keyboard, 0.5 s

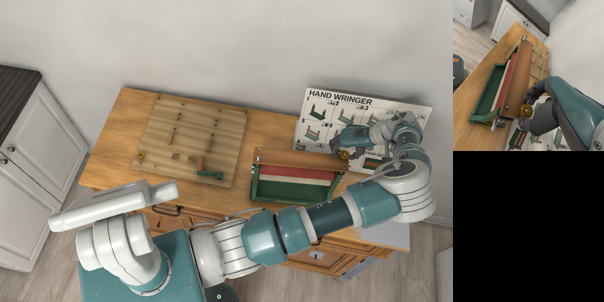R 351 998 535, 0 100 2, -93 -1 36, 32, tips 15 23 125, 24 70 126, 7 70 125, -10 40 66, -21 39 60. Base. Camera 1256, -2 88 48, 100 2 0

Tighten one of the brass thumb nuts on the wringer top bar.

> d1 f1 w1 q31 x1
